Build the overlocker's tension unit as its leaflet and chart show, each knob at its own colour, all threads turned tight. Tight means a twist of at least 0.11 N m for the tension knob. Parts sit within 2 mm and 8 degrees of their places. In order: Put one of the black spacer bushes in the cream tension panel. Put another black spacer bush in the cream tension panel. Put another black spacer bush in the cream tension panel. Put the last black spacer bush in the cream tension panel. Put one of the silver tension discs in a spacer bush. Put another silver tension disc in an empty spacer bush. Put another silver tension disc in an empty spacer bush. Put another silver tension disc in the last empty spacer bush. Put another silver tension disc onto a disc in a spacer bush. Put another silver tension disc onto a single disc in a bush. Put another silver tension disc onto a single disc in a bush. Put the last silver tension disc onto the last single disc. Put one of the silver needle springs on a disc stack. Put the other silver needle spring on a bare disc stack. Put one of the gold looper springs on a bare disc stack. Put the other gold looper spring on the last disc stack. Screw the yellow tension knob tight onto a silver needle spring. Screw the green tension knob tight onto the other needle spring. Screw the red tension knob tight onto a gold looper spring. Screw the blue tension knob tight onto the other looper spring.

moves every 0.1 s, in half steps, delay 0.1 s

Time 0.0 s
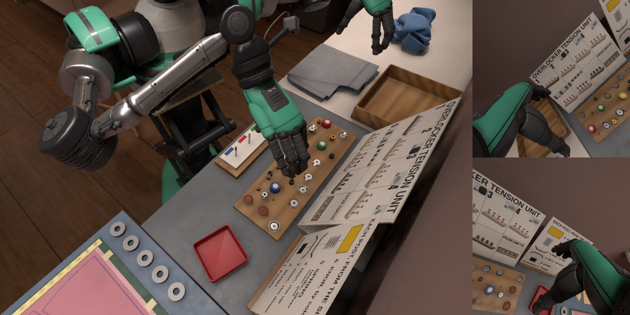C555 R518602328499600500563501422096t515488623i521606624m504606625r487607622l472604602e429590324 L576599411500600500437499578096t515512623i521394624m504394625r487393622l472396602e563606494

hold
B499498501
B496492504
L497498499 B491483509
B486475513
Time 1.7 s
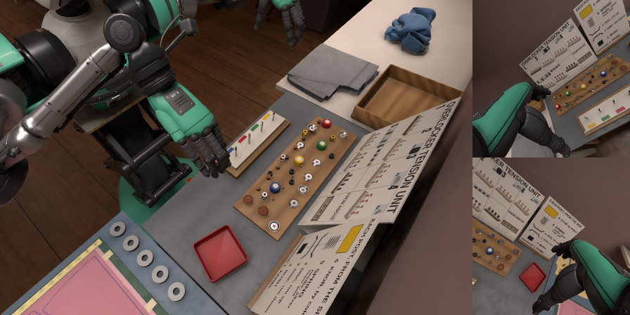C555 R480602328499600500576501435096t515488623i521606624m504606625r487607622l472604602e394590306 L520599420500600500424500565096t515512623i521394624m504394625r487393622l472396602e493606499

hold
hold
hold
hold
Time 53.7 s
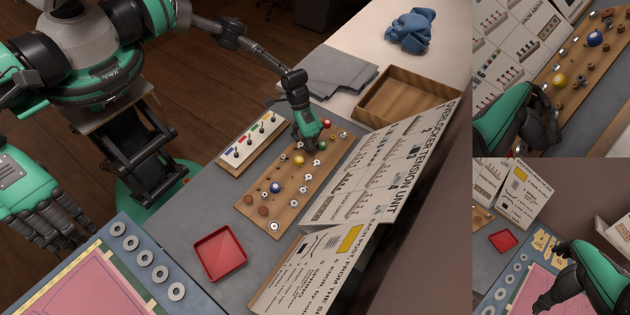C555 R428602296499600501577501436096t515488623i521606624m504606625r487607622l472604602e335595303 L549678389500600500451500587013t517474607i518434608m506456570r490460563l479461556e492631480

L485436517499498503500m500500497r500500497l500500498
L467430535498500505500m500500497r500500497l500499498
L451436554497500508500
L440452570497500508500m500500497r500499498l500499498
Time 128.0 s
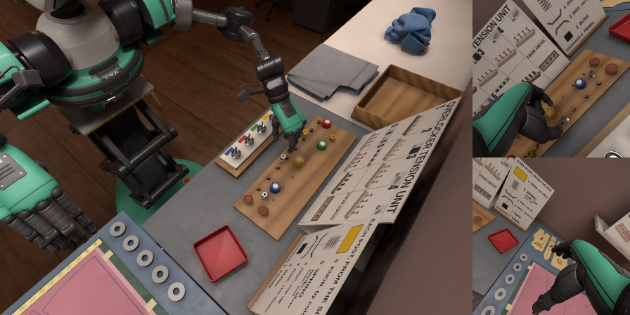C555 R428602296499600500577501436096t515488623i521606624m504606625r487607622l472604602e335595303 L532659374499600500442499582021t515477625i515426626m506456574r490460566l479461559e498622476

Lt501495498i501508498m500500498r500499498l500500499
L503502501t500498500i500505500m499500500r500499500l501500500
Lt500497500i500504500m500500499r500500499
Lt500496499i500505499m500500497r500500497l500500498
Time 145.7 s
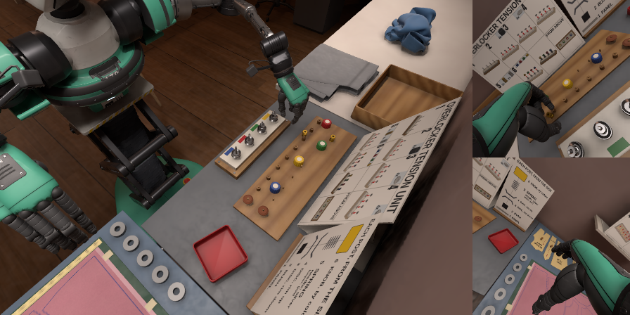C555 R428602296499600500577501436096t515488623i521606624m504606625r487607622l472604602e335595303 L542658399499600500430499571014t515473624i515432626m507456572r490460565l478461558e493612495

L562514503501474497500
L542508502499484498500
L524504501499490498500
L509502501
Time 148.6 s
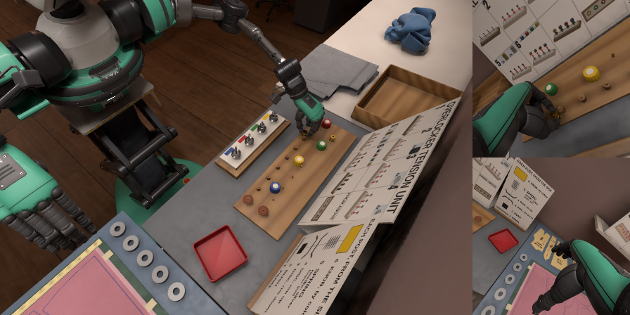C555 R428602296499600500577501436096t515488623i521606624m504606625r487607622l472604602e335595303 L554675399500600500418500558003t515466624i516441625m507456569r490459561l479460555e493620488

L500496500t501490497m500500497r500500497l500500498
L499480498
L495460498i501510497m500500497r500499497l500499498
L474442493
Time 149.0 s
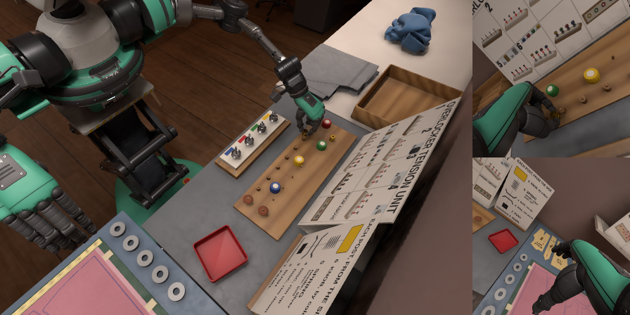C555 R428602296499600500577501436096t515488623i521606624m504606625r487607622l472604602e335595303 L553671399500600500418500558002t516466624i516441625m507456566r490459558l479460553e494619489

L450436488m500500497l500499498
L427442480t501491497m500499498r500499499
L412454475
L404466472
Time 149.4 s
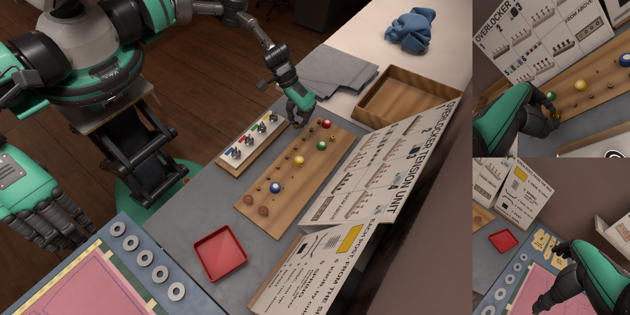C555 R428602296499600501577501436096t515488623i521606624m504606625r487607622l472604602e335595303 L537658394501600500418501558003t516466624i516441626m507455563r490458557l478459551e494616491

L402474471r499499499
L400482471
L402490471e508512477
L417496475
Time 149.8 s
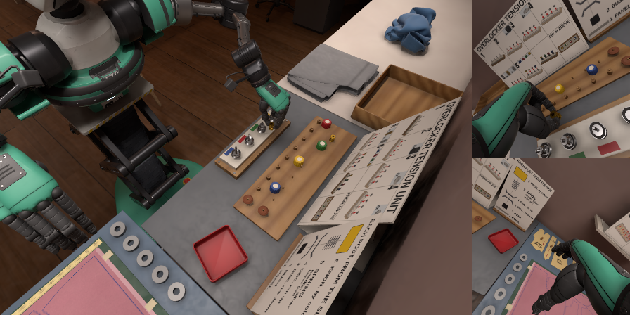C555 R428602296499600500577501436096t515488623i521606624m504606625r487607622l472604602e335595303 L516654388501600499418501558003t516466624i516441626m507455563r490457556l478459551e494618488

L434498481
L459500489
L478500494
hold
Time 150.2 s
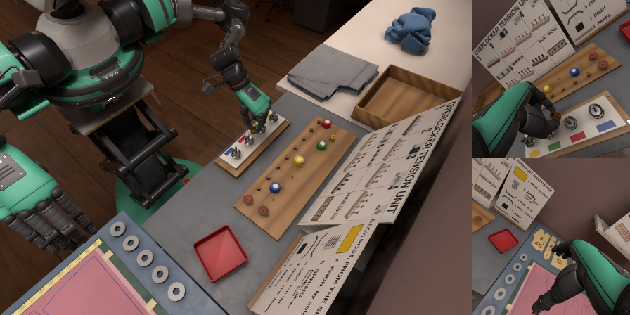C555 R428602296499600500577501436096t515488623i521606624m504606625r487607622l472604602e335595303 L508654386500600500418500558003t516466624i516441626m507455563r490457556l478459551e495620485

hold
hold
L500500500
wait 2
L498500501
L494502502
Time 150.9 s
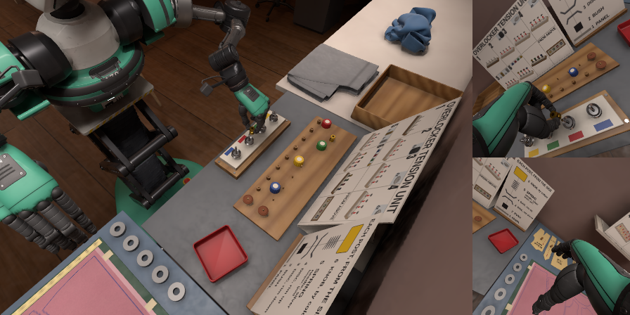C555 R428602296499600500577501436096t515488623i521606624m504606625r487607622l472604602e335595303 L508654386500600500418500558003t516466624i516441626m507455563r490457556l478459551e495621485

L491504504
L491506504
L496506501
L500506500
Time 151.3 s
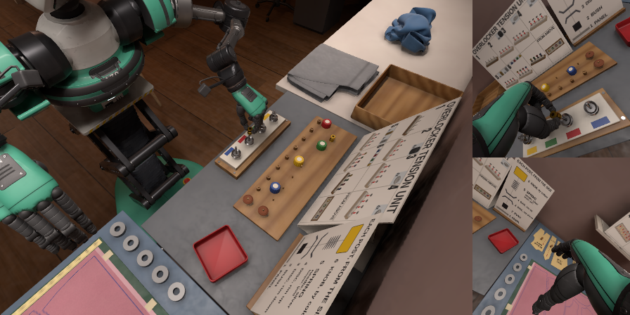C555 R428602296499600500577501436096t515488623i521606624m504606625r487607622l472604602e335595303 L507656386500600500418500558003t516466624i516441626m507455563r490457556l478459551e495621486

L499508498
L500508500
L500510500
L500510500
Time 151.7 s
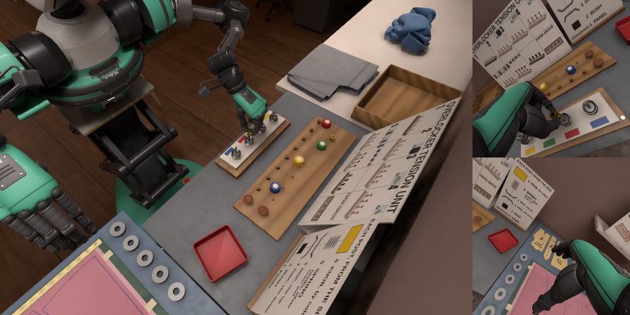C555 R428602296499600500577501436096t515488623i521606624m504606625r487607622l472604602e335595303 L506658386500600500418500558003t516466624i516441626m507455563r490457556l478459551e494621486

L500512500
L500512500
L500510500
L500510500
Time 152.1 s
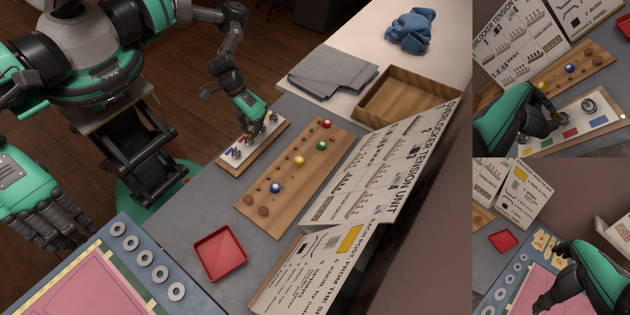C555 R428602296499600500577501436096t515488623i521606624m504606625r487607622l472604602e335595303 L506660386500600500418500558003t516466624i516441626m507455563r490457556l478459551e494622486

L500512500
L500512500
L500512500
L500510500
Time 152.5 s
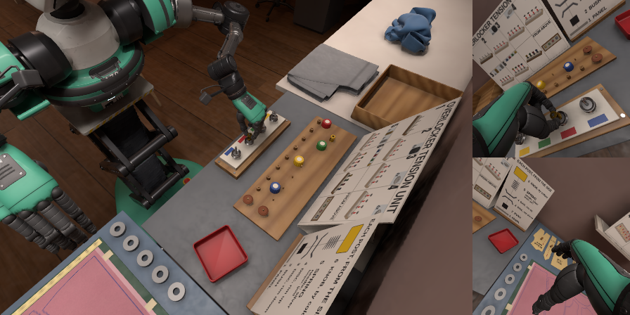C555 R428602296499600500577501436096t515488623i521606624m504606625r487607622l472604602e335595303 L506663386500600500418500558003t516467624i516441626m507455563r490457556l478459551e494623486

L500508500
L500506500
hold
hold
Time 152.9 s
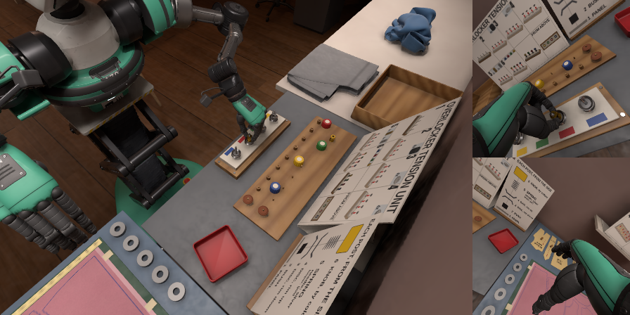C555 R428602296499600500577501436096t515488623i521606624m504606625r487607622l472604602e335595303 L506664386500600500418500558003t516467624i516441626m507455563r490457556l478459551e493623486

L500500500i501509497
Lt500496499i500504499
L500502500t500501500i501500500
Li500499500
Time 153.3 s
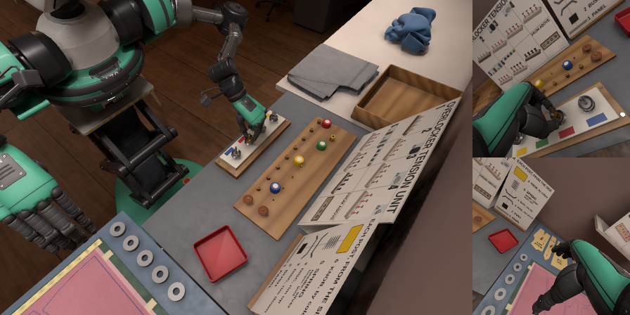C555 R428602296499600500577501436096t515488623i521606624m504606625r487607622l472604602e335595303 L506664386500600500418500558004t516467624i516441626m507455563r490457556l478459551e493623486

L500500500t500501500i500498500
L500496500t500503500i499496500m500500501r500500501
L501490502t500506500i499493500m500501504r500502504l500501503
L505472502m500500506r500501505l500501504
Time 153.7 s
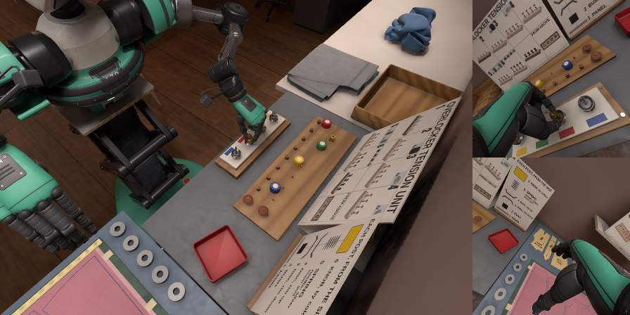C555 R428602296499600501577501436096t515488623i521606624m504606625r487607622l472604602e335595303 L507663386500600500418500558011t516472624i515435626m507456566r490458558l478459553e493623486

L516458502m499499505r500501505l500501504
L547460505500502500500m499500504r500500502l501502503
L584472509501504502500t499500500r500500502l501502503
L605486514501504502500m500500502r500500502l501501503
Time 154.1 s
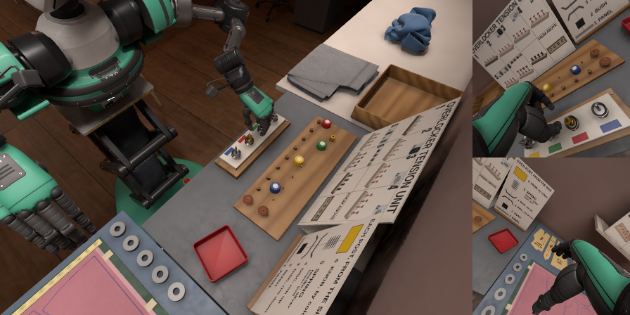C555 R428602296499600500577501436096t515488623i521606624m504606625r487607622l472604602e335595303 L516656387500600500419500559014t516474624i515433626m506456570r490459562l479461556e495619487

L611496513500504500500m500500502l500500502
L613502513499504498500m500500502r500500502
L611506513499504498500m500500502l500500501
L611510513499504498500m500500502e510498481
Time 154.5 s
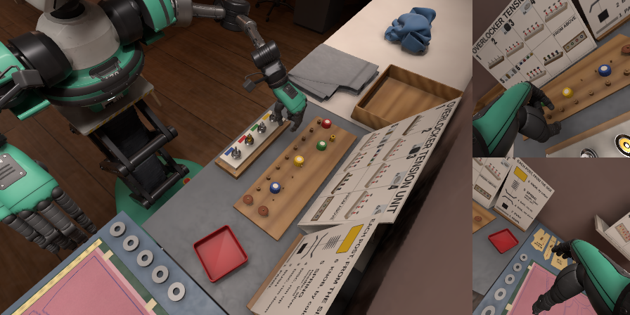C555 R428602296499600500577501436096t515488623i521606624m504606625r487607622l472604602e335595303 L543657390499600501421499562014t515474624i515433626m506456573r490459565l479461559e495618486

L611510513499504498500r500501501l500500501
L611512513499504498500
L608512512r500501501
L595510511499502498500
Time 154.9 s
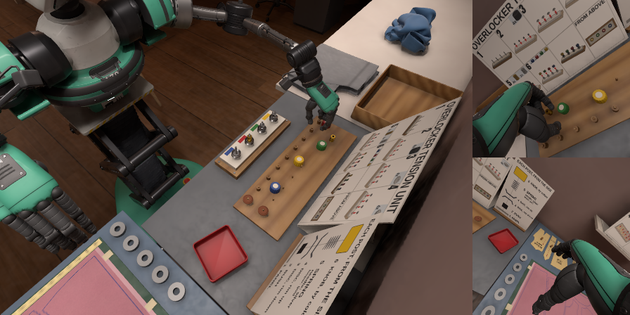C555 R428602296499600500577501436096t515488623i521606624m504606625r487607622l472604602e335595303 L567659393499600500423499564014t515474624i515433626m506456574r490460566l478461559e498619478

L575508509499502498500
L550506506499502498500
L529504503
hold
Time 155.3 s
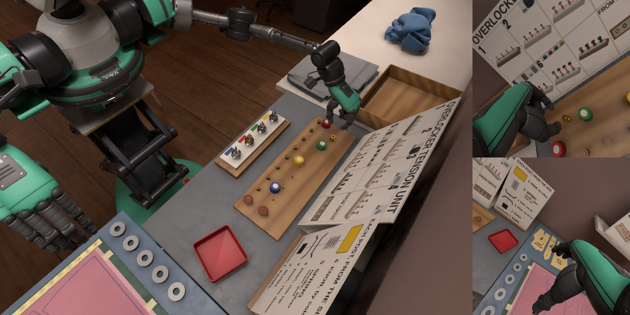C555 R428602296499600500577501436096t515488623i521606624m504606625r487607622l472604602e335595303 L576660394499600500424499565014t515474624i515433626m506456574r490460566l478461560e500619471

L502500499
hold
hold
L499524496
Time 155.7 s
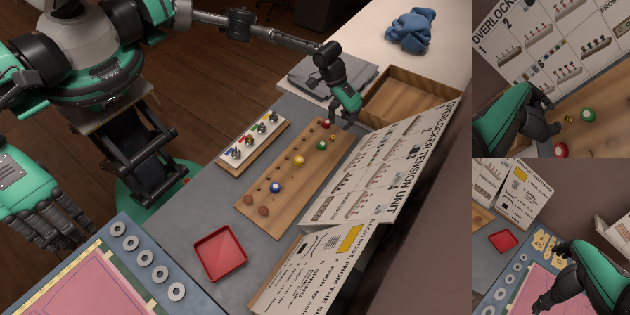C555 R428602296499600500577501436096t515488623i521606624m504606625r487607622l472604602e335595303 L577661394500600500424500565014t515474624i515433626m506456574r490460566l478461560e500620471

L498550494
L496562495
L497556497
L499538498
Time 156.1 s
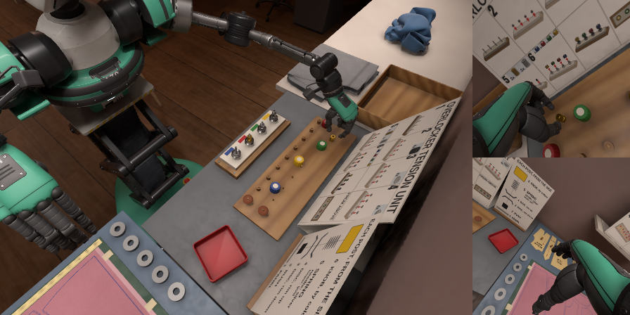C555 R428602296499600501577501436096t515488623i521606624m504606625r487607622l472604602e335595303 L576673393499600500424499565014t515474624i515433626m506456574r490460566l478461560e499623469

L499522498
L500508500
hold
hold
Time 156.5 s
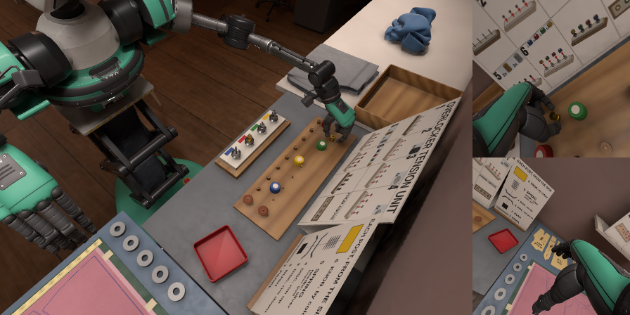C555 R428602296499600500577501436096t515488623i521606624m504606625r487607622l472604602e335595303 L576675393500600500424500565014t515474624i515433626m506456574r490460566l478461560e499624469

Lt500496500i500506500
hold
Lt500496500i500506500
Lt500496500i501506500
Li501506500
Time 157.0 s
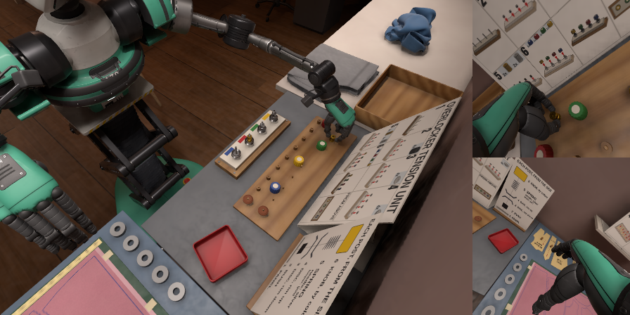C555 R428602296499600500577501436096t515488623i521606624m504606625r487607622l472604602e335595303 L576675393500600500424500565006t515469624i515440626m506456574r490460566l478461560e499624469

Lt500499500i500503499
Lt501496499i501505498
Lt501492498i501509497m500500497r500500497l501499498
Lt501489497i502510497l501499497
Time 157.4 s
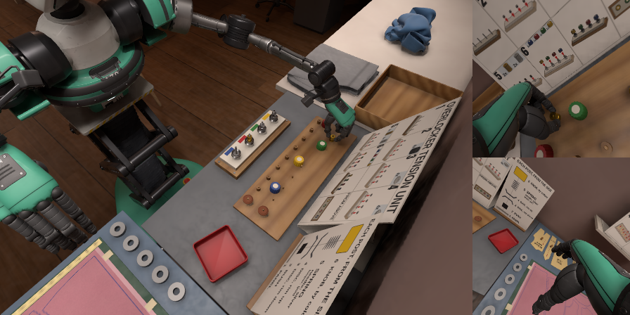C555 R428602296499600500577501436096t515488623i521606624m504606625r487607622l472604602e335595303 L576675393500600500424500565004t515469624i516442625m506456573r490460565l478461559e499624469

Lm500500497r500500497
Lt500491497i501508497m500500497r500500497l501500498
L498488501t500495499i500504499m500500497l500500498
L498470501m500500497r500499497l500500498
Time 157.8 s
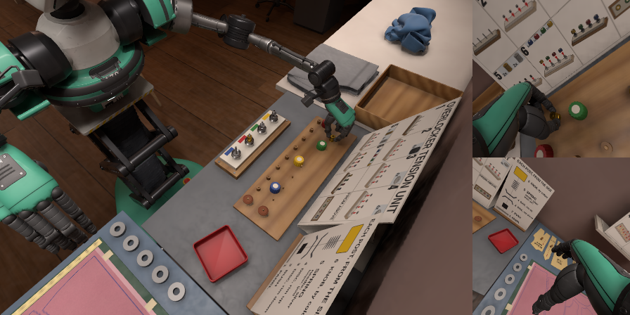C555 R428602296499600501577501436096t515488623i521606624m504606625r487607622l472604602e335595303 L576673393500600500424500565004t515468624i516442626m506456569r490460561l479460555e499624469

L483454496i501505499l500499498
L456444488l500499499
L430448483i501506498r500499500e498482538
L414456479t500494498i501507498
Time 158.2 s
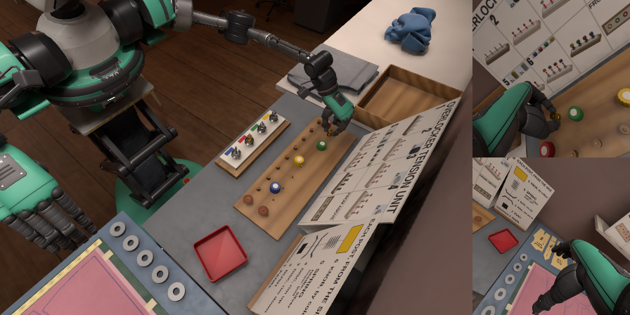C555 R428602296499600501577501436096t515488623i521606624m504606625r487607622l472604602e335595303 L568664391500600500424500565004t515468624i516442626m506456568r490459559l478459554e499621475

L406468475t500492498i501508498m500500499r500499499
L403476474t500491497i501508497m500500498r500499498l500500499
L401480475i502509497m500500497l500499498
L400482476t501490497i502510496m500500497r500499498
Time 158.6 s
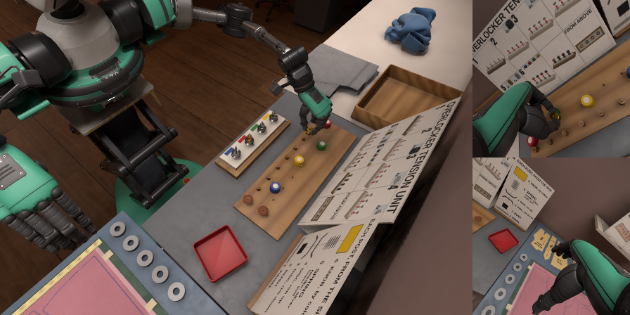C555 R428602296499600501577501436096t515488623i521606624m504606625r487607622l472604602e335595303 L547658386501600500424501565004t515468624i516442626m506456566r490458558l478459553e497620481

L399486474r500499498l500499498
L399490474m500499498
L399492474
L399494474
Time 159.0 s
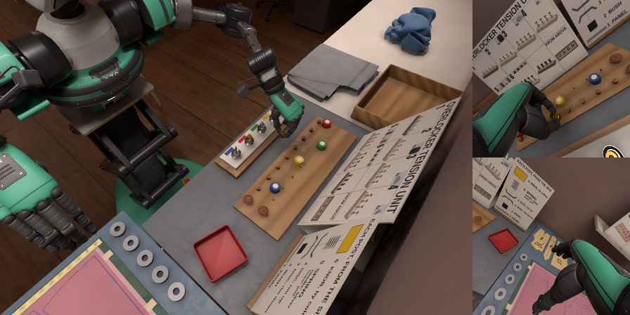C555 R428602296499600501577501436096t515488623i521606624m504606625r487607622l472604602e335595303 L523655380500600500424501565004t515468624i517443625m506455563r490457556l478458551e497622480

L399496474e503512475
L399498474
L410498476
L427500480
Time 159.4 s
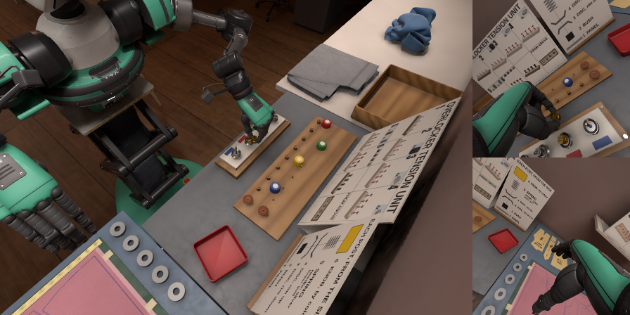C555 R428602296499600500577501436096t515488623i521606624m504606625r487607622l472604602e335595303 L505654375500600500424500565004t515468624i517443625m506455563r490457556l478458551e497625474

L449500486
L469500493
L488500496t501493498i500507498
L496500500t501495499i500504499m500501502r500501501l501501501
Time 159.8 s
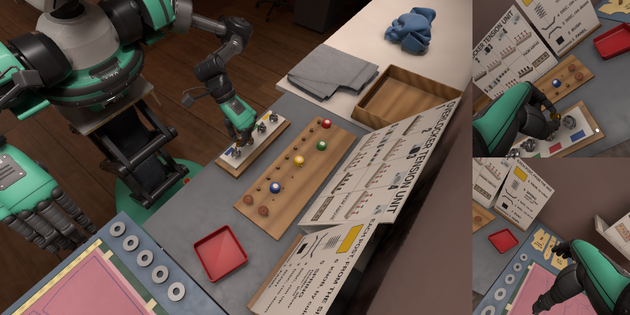C555 R428602296499600500577501436096t515488623i521606624m504606625r487607622l472604602e335595303 L497654373500600500424500565004t515468624i516442626m506455563r490457556l478458551e497628470

Lm500501503r500501502l501501502
Lm500501503r500501503
Lm500500503l501501502
hold
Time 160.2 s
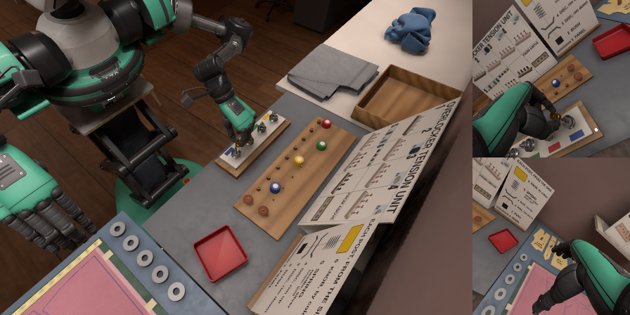C555 R428602296499600500577501436096t515488623i521606624m504606625r487607622l472604602e335595303 L497654373500600500424500565004t516468624i516442626m507456567r490458559l479460554e497628470

hold
L498500501
L494502500
L491506499
L494506500
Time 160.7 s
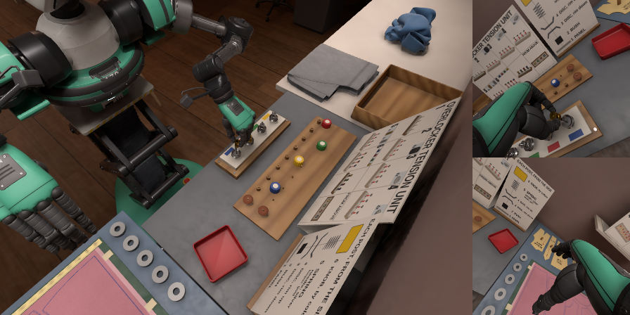C555 R428602296499600500577501436096t515488623i521606624m504606625r487607622l472604602e335595303 L496655373500600500424500565004t516468624i516442626m507456567r490458559l479460554e497628470

L496506501
L498506501
L500508500
L500508500
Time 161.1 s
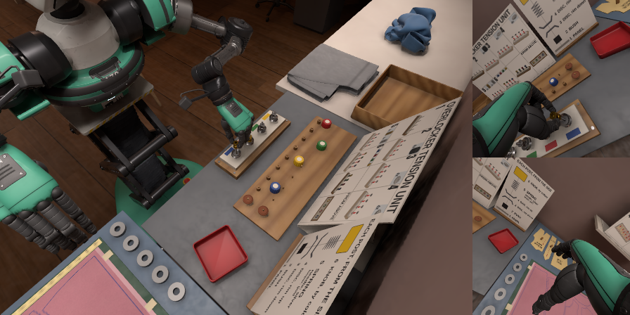C555 R428602296499600500577501436096t515488623i521606624m504606625r487607622l472604602e335595303 L496657373500600500424500565004t516468624i516442626m507456567r490458559l479460554e496629471

L500510500
L500510500
L500512500
L500512500
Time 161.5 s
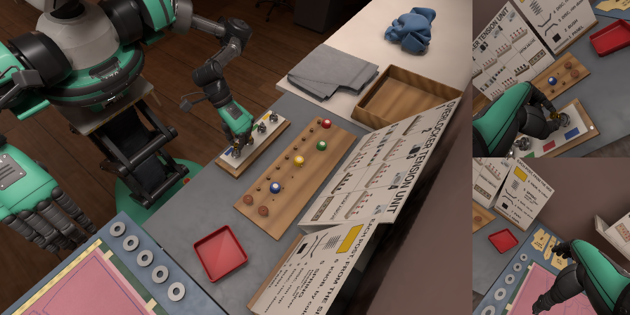C555 R428602296499600500577501436096t515488623i521606624m504606625r487607622l472604602e335595303 L496659373500600500424500565004t516468624i516442626m507456567r490458559l479460554e496629471

L500512500
L500510500
L500510500
L500512500
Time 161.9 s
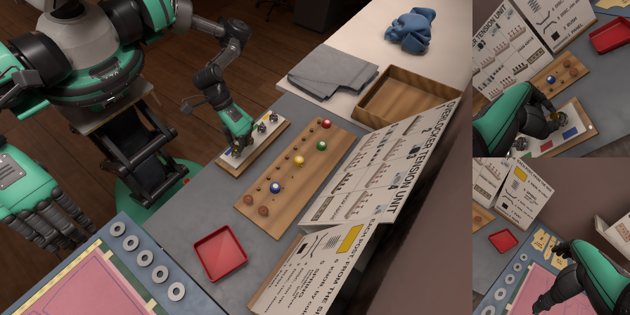C555 R428602296499600500577501436096t515488623i521606624m504606625r487607622l472604602e335595303 L496662373500600500424500565004t516468624i516442626m507456567r490458559l479460554e495630472

L500512500
L500510500
L500508500
L500506500
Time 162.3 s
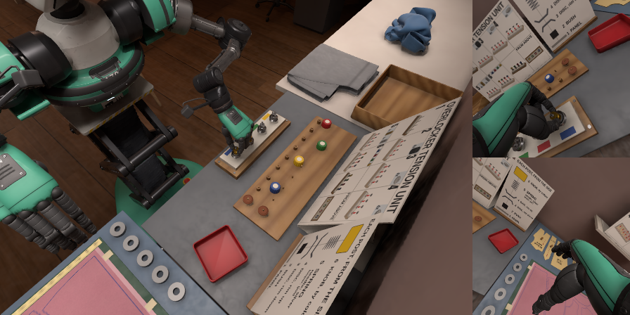C555 R428602296499600500577501436096t515488623i521606624m504606625r487607622l472604602e335595303 L496664373500600500424500565004t516468624i516442626m507456567r490458559l479460554e495631472

hold
hold
hold
L502500499t500496499i501504499r500500501
L502502499t500499500i500502500r500500501
